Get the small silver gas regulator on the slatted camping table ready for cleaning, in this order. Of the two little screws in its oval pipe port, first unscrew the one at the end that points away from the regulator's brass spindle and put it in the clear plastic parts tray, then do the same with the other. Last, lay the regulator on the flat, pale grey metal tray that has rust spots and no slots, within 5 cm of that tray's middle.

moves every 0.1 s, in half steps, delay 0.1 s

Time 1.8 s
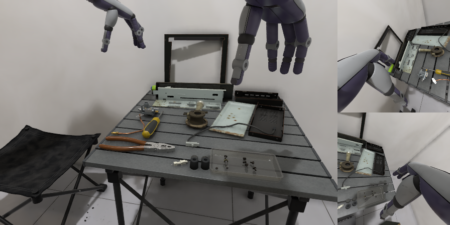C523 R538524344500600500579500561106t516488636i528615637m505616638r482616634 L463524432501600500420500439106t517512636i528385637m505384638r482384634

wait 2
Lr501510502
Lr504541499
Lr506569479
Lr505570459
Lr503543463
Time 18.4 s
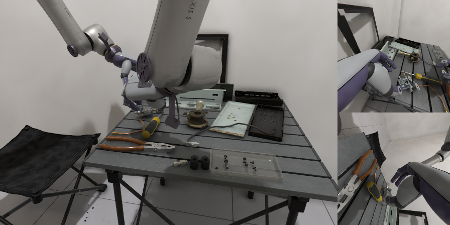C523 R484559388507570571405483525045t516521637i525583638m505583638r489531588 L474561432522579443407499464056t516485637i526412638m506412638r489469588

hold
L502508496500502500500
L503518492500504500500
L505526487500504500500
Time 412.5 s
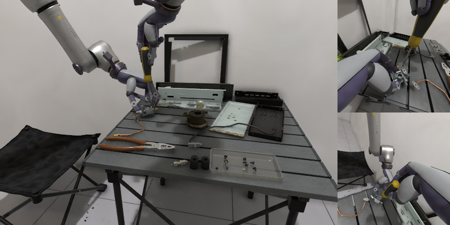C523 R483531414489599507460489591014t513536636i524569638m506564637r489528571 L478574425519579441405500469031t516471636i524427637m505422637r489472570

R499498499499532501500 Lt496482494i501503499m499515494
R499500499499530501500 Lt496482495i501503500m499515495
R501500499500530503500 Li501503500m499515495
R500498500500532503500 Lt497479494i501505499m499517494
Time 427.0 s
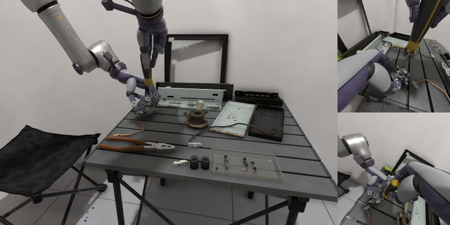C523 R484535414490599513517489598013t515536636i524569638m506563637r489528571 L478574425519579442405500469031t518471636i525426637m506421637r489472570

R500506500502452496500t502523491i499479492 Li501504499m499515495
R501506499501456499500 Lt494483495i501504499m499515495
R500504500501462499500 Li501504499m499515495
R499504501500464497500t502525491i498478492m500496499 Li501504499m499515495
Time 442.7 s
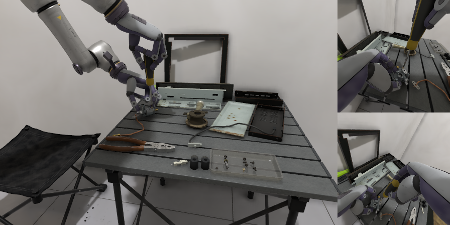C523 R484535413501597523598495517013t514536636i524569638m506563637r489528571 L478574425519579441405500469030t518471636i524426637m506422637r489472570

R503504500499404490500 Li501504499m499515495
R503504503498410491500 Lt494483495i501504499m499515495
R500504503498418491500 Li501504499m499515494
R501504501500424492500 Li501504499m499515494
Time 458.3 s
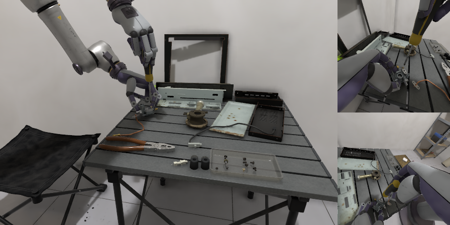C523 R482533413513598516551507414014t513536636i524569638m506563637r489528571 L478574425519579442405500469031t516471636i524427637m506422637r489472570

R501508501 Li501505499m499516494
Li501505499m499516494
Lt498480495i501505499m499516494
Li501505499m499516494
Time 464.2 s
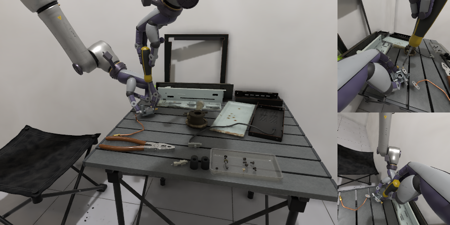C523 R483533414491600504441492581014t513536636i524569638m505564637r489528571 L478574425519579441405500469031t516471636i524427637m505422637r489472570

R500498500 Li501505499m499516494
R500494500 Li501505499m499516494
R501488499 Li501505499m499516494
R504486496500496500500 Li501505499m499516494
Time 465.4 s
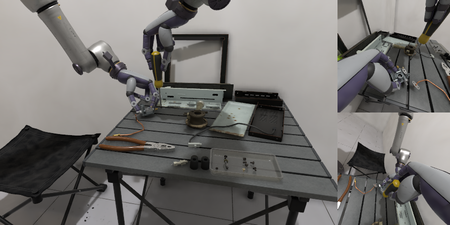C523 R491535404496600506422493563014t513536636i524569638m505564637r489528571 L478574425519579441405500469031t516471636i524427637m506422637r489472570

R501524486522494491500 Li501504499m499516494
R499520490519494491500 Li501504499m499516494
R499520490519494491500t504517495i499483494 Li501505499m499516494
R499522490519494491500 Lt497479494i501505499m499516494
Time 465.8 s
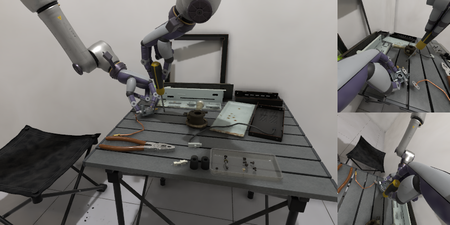C523 R491540402503598522418490556014t513536636i524569638m506564637r489528571 L478574425519579441405500469031t516471636i524427637m505422637r489472570

R499522487519494491500 Li501505499m499516494
R496524487520494490500 Li501505499m499516494
R498524489520494490500 Li501505499m499516494
R499524490520494490500 Li501505499m499516494
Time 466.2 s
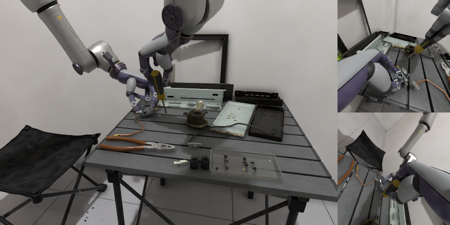C523 R491545400508593537415487551014t513536637i524569638m505564637r489528571 L478574425519579441405500469031t517471636i524427637m506422637r489472570

R498526489522494488500 Li501505499m499516494
R499528490519494491500 Li501505499m499516494
R502526493515494492500 Li501505499m499516494
R500520497 Li501505499m499516494
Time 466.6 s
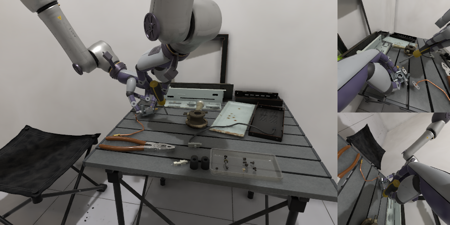C523 R491550398513585551412486546014t513536637i524569638m505564637r489528571 L478574425519579441405500469031t517471636i524427637m506422637r489472570

R500512500 Li501504499m499516494
Li501504499m499516494
Li501504499m499516494
Li501504499m499516494
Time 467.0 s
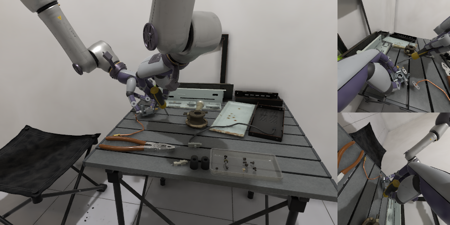C523 R491553398514583554411486544014t513536637i524569638m505564637r489528571 L478574425519579441405500469031t517471636i524427637m506422637r489472570

Li501505499m499516494
R499504499503500500500t504515495i499485495m500499499 Li501505499m499516494
R497508494507500499500t503513497i499487496 Li501505499m499516494
R495514486513500496500t503511497i499488496m499500500 Li501505499m499516494
R492522480519500494500t503510497i499489496m500501500 Li501505499m499516494
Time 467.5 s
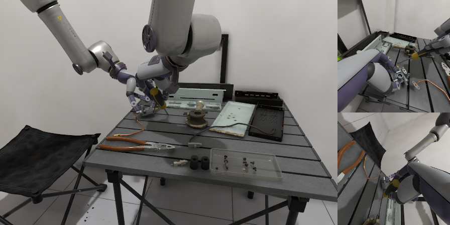C523 R491554397514582556411486544014t514536637i524569638m506564637r489528571 L478574425519579441405500469031t517471636i524427637m506422637r489472570

R491532473523500493500t503509497i499490497 Li501505499m499516494
R494536473520500495500 Li501505499m499516494
R494538476513500496500t503509498 Li501505499m499516494
R493542477507500499500t503508498i499491497 Li501505499m499516494
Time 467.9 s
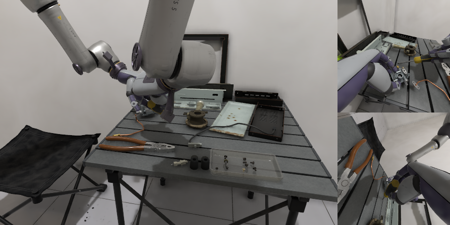C523 R489560393518572567411483541016t514535636i524569638m506565637r489528571 L478574425519579441405500469031t517471636i524427637m506422637r489472570

R494546478503500500500 Li501504499m499516494
R495548483 Li501504499m499516494
R496548487t502508498 Li501504499m499516494
R498540491 Li501504499m499516494
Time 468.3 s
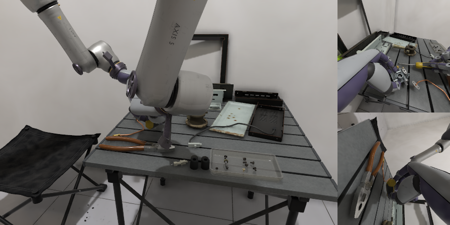C523 R488570388518569570410483541016t514534637i524569638m505565637r489528571 L478574425519579441405500469031t517471636i524427637m506422637r489472570

R499528493 Li501505499m499516494
R500516497 Li501505499m499516494
R500512497 Lt498479494i501505499m499516494
Li501505499m499516494
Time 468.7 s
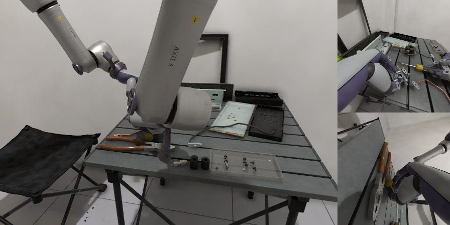C523 R488575387518568571410482540017t512535636i524569638m506568637r489528571 L478574425519579442405500469031t517471636i524427637m505422637r489472570

Li501505499m499516494
Rt506510498i499490497m500495499 L499510496i501505499m499516494
Rt507519494i499485495m500490496r500501501 Li501505499m499516494
Rt507525491i499482494m500488495 Li501505499m499516494
R501512499t507518495i499485496m500491497r500501500 Li501505499m499516494
Rt505511497i499490497m500494498r500500499 Li501505499m499516494
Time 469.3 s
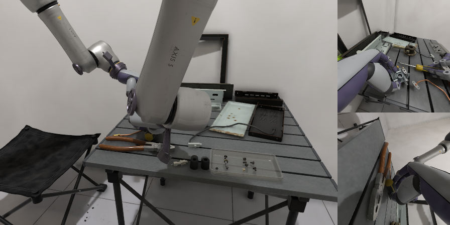C523 R488575387518568571410482540015t511536636i524569638m506568637r489528572 L478574425519579442405500469031t517471636i524427637m506422637r489472570

R501512499t502504499i500497499m500498499 Li501505499m499516494
Rt501499500i500501500m500501500r500499500 Li501505499m499516494
R501512499t501498500i500501500m500501500 Li501504499m499516494
Rt502499500i500499499m500499499 Li501504499m499516494
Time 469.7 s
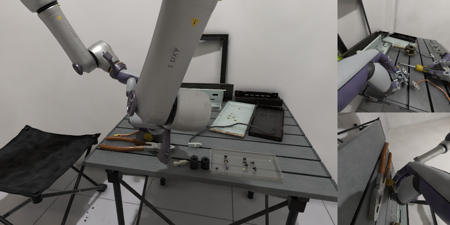C523 R487575387518569570410483540019t510535636i524571639m505571638r489528571 L478574425519579442405500469031t517471636i524427637m505422637r489472570

Rt502499500i500500499m500499499 Li501504499m499516494
Rt502497500i500502499m500501499r500501500 Li501505499m499516494
Rm500501500 Li501505499m499516494
Rt501496500i500503500m500502500 Li501505499m499516494
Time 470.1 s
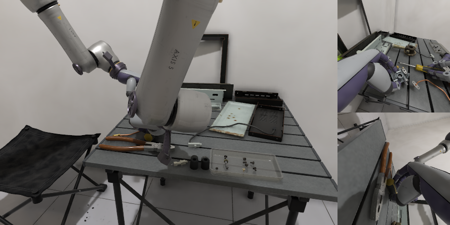C523 R488576387518569570410482541024t511532636i524573638m506572637r489528571 L478574425519579441405500469031t517471636i524427637m506422637r489472570

R499506499t502496500i500504500m500504500r500500508 Li501505499m499516494
Rt503496501i500505500m500505500r500501510 Li501505499m499516494
Rt503495501i501508500m500506500r500502510 Li501505499m499516494
Rt504495501i501509500m500503500r500502509 Li501505499m499516494
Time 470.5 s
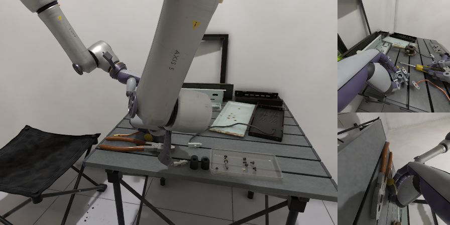C523 R488576387518569570410482541030t513529636i525575637m505576637r489529579 L478574425519579441405500469031t517471636i524427637m506422637r489472570

Rt505494501i501508500r500501507 Li501505499m499516494
Rt506492501i501506500m500502500 Li501504499m499516494
R499498496t507490502i500500501 Li501504499m499516494
R498488491t508489502i500498501r500501501 Li501504499m499516494
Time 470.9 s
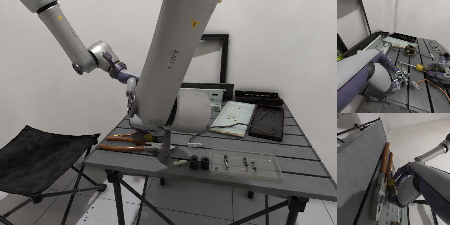C523 R488576387519569570410483540039t512527636i526585637m506580637r489530587 L478574425519579441405500469031t517471636i524427637m506422637r489472570

R496476487t508491501m500501500 Li501505499m499516494
R495468486t506495500i500498500 Li501505499m499516494
R496462490497506503500t500501500 Li501505499m499516494
R496460498495514507500t497504500 Li501505499m499516494
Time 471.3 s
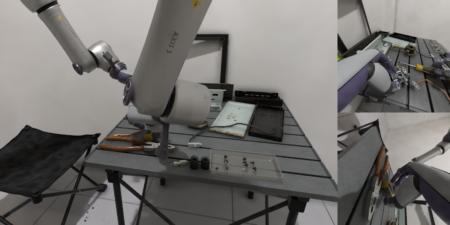C523 R487570384519569569411483542048t521517637i525582638m505581637r489531588 L478574425519579441405500469031t517471636i524427637m506422637r489472570

R494460511492524510500t496505500 Li501505499m499516494
R495462521490532512500 Li501505499m499516494
R497462527488536514500 Li501504499m499516494
R497462527488538514500 Li501504499m499516494
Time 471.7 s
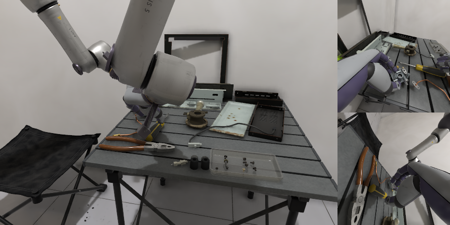C523 R486562386526575560422479559044t517521637i525581638m505581637r489531588 L478574425519579441405500469031t517471636i524427637m505422637r489472570

R497462530488538514500 Li501504499m499516494
R497464530490536512500 Li501505499m499516494
R498470524491530511500 Li501505499m499516494
R498478515494522508500 Li501505499m499516494
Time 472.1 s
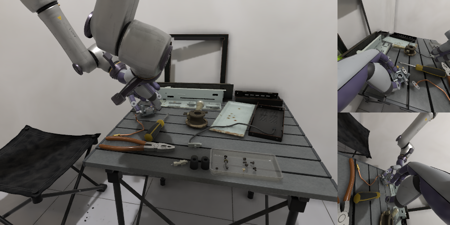C523 R486554392532583546444478580043t517521637i525581638m505581637r489531588 L478574425519579441405500469031t517471636i524427637m505422637r489472570

R500488508 Li501505499m499516494
R498498504499504501500 Li501505499m499516494
Li501505499m499516494
R500500500 Li501505499m499516494
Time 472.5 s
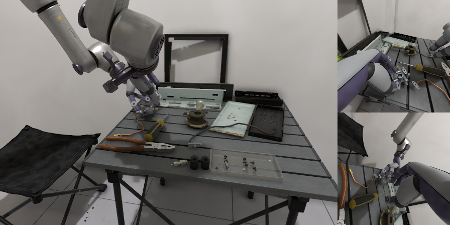C523 R486552393533585541451478584043t517521637i525581638m506581637r489531588 L478574425519579441405500469031t517471636i524427637m506422637r489472570

Li501505499m499516494
Rt499497500i500505501m500496499 Li501504499m499516494
Rt499486501i501515502m500482492 Li501505499m499516494
Rt499475500i502524501m500471481 Li501505499m499516494
Rt500472499i502523500m500463468 Li501505499m499516494
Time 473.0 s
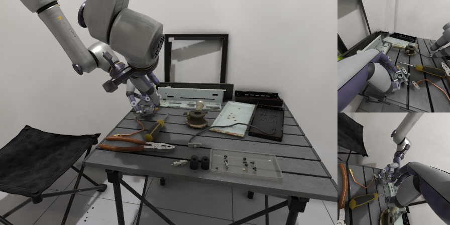C523 R486552393533585541451478584047t516518638i526587639m506576636r489531588 L478574425519579441405500469031t517471636i524427637m506422637r489472570

Rt501478497i502519497m500473471 Li501504499m499516494
Li501504499m499516494
Rm500495491 Li501505499m499516494
Rm500498496 Li501505499m499516494
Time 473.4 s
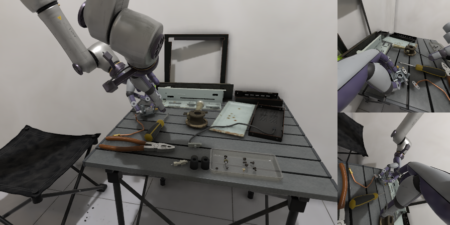C523 R486552393533585542451478584070t517489636i528613638m506538603r489531588 L478574425519579441405500469031t517471636i524427637m505422637r489472570

Rt500506501i500497500 Li501505499m499516494
R500502508499504501500i500495501 Li501505499m499516494
R498502515496510504500t499508501i499493500 Li501505499m499516494
R499502523495516507500t499507500i499494500 Li501504499m499516494
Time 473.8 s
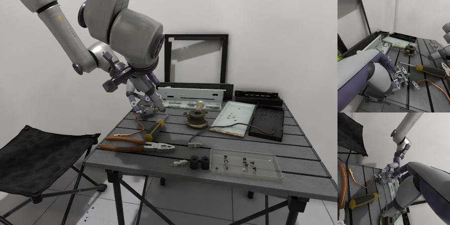C523 R486552394533585541452478585065t517492636i528611638m506537599r489531588 L478574425519579442405500469031t517471636i524427637m505422637r489472570

R500502530494522508500t499508500i499493500 Li501504499m499516494
R500504533492524510500t500507500i499490500 Li501504499m499516494
R500504533492524510500t500508500i499492500 Li501504499m499516494
R499504531493524507500t500511500i499490500 Li501505499m499516494
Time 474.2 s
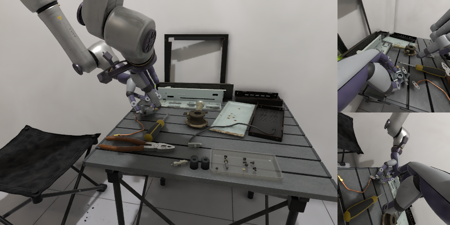C523 R486553399533589532467479592052t516501637i527602638m505537599r489531588 L478574425519579442405500469031t517471636i524427637m505422637r489472570

R497502532493524507500t500508500i499488500 Li501505499m499516494
R500502533492524510500t500510500i499488500 Lt498478494i501505499m499516494
R500502533492522510500t500511500i499488500 Li501505499m499516494
R500504533492522510500t500511500i499488500 Li501505499m499516494
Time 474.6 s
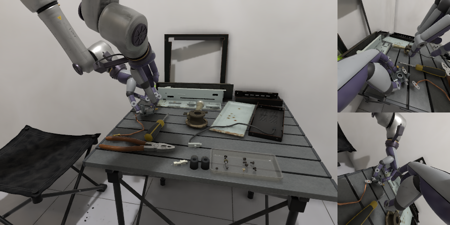C523 R486554406532593521485483597034t516511637i526588638m506537599r489531588 L478574425519579442405500469031t517471636i524427637m506422637r489472570

R500504533492524510500t500510500i499488500 Li501505499m499516494
R500504533493524507500t501508500i499488500 Lt497479494i501505499m499516494
R500504533493522507500t500509500i499494500 Li501505499m499516494
R500508527494520508500t500509500i499494500 Li501505499m499516494
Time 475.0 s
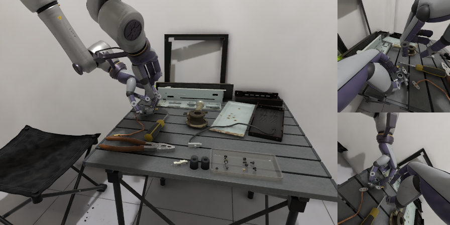C523 R486555413528595511504488599015t516524637i524574638m506537599r489531588 L478574425519579442405500469031t517471636i524427637m506422637r489472570

R500514521495516507500t500510500i500494500 Li501504499m499516494
R499526514497510506500t500509500 Lt497480494i501504499m499516494
R498532507t500503500i499496500 Li501504499m499515494
R500528503500502500500t500501500i500499500 Li501504499m499516494
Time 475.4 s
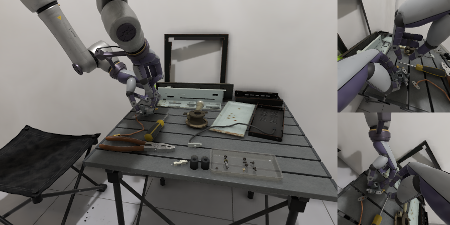C523 R486559417524597504516492598000t517535637i524566638m506537599r489531588 L478574425519579442405500469031t517471636i524427637m505422637r489472570

R501522501t500506498i499492497m500499498r500499499 Lt497479494i501505499m499516494
R501512499t500502500i500499500m500500499r500500501 Li501505499m499516494
Rt500504499i499496499r500499500 Lt498478494i501505499m499516494
Rt501509497i500492497m500498496r500499496 Li501505499m499516494
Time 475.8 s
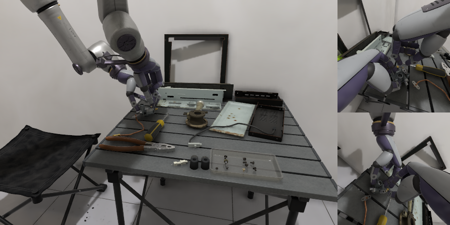C523 R486564417523597503517492598000t517538636i523561637m506536598r489531588 L478574425519579442405500469031t517471636i524427637m505422637r489472570

Rt500501500i500502500m500499500r500500501 Lt497479494i501505499m499516494
Rt499499501m500500501r500501501 Li501505499m499516494
R500502500i501508503 Li501505499m499516494
R500504500t499498500 Li501505499m499516494
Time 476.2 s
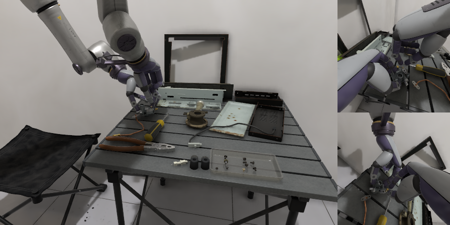C523 R486563417524597504517492598000t517539636i523561637m505536598r489530588 L478574425519579441405500469031t517471636i524427637m505422637r489472570

R500504500 Li501505499m499516494
R500506500i500501500 Lt497480494i501504499m499516494
R500506500 Li501504499m499516494
R500508500 Li501504499m499516494
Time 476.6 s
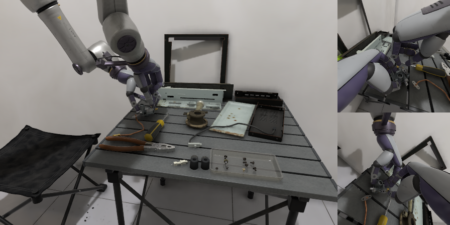C523 R486564417524597504517492598000t517537636i524565638m505537598r489531588 L478574425519579442405500469031t517471636i524427637m505422637r489472570

R499508501 Lt497479494i501505499m499516494
R497510500 Li501505499m499516494
R499508499 Li501505499m499516494
R500506500 Li501505499m499516494
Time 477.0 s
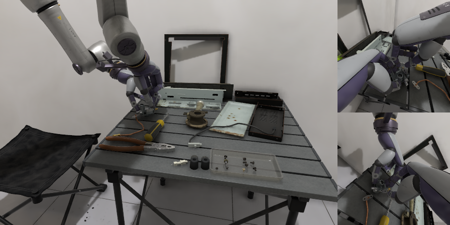C523 R485566417524597504517492598000t517537636i524565638m505537599r489531588 L478574425519579442405500469031t517471636i524427637m505422637r489472570

Li501505499m499516494
Li501505499m499516494
Li501505499m499516494
Li501505499m499516494
Li501505499m499516494
R500504500 Li501504499m499516494
R501506499 Li501504499m499516494
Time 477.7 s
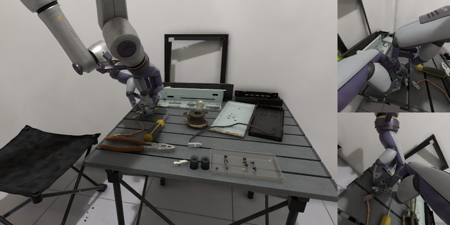C523 R485567417524597504517492598000t517537636i524565638m506537599r489531588 L478574425519579441405500469031t517471636i524427637m505422637r489472570

R501506499 Li501504499m499516494
R500506500 Li501505499m499516494
Li501505499m499516494
Li501505499m499516494
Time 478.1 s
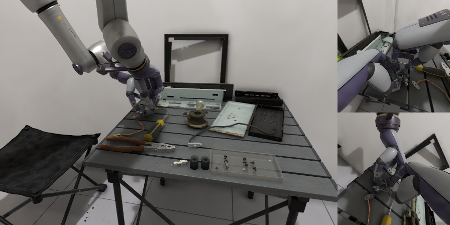C523 R485568417524597504517492598000t517537636i524565638m506537599r489531588 L478574425519579442405500469031t517471636i524427637m506422637r489472570

Li501505499m499516494
Li501505499m499516494
Li501505499m499516494
Li501505499m499516494
Li501505499m499516494
R501502499 Li501505499m499516494
Li501505499m499516494
R500502500 Li501504499m499516494
Li501504499m499516494
Li501504499m499516494
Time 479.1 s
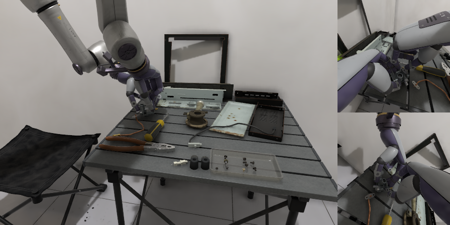C523 R486568417524597504517492598000t517537636i524565638m505537599r489531588 L478574425519579442405500469031t517471636i524427637m506422637r489472570

Rt500503501i500495500 Li501505499m499516494
Li501505499m499516494
Rt499504500i499495500 Li501505499m499516494
Rt499502500i499494500 Li501505499m499516494
Ri499494500 Li501505499m499516494
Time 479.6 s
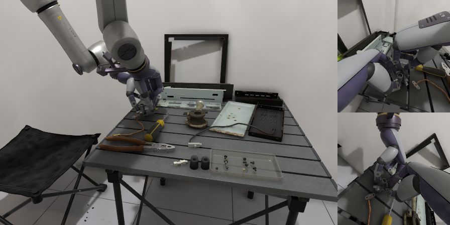C523 R486568417524597504517492598000t517538637i523560638m506537599r489531588 L478574425519579442405500469031t517471636i524427637m506422637r489472570

Rt500506498i500496498m500499498r500499499 Li501505499m499516494
Rt500508498m500498495r500498495 Li501505499m499516494
Rt500510498i500497498 Li501504499m499516494
Ri500495498m500498495r500499495 Li501504499m499516494
